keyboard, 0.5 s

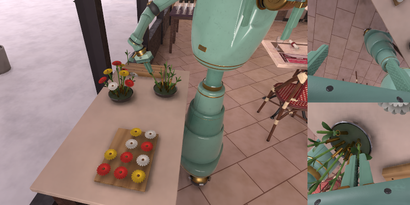R -24 595 1052, 41 91 -9, -76 39 53, 5. L 295 158 507, 0 100 0, -49 0 87, 110. Base. Camera 1551, 0 63 77, 100 0 0

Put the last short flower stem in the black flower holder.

R> d12 f26 s2 x5
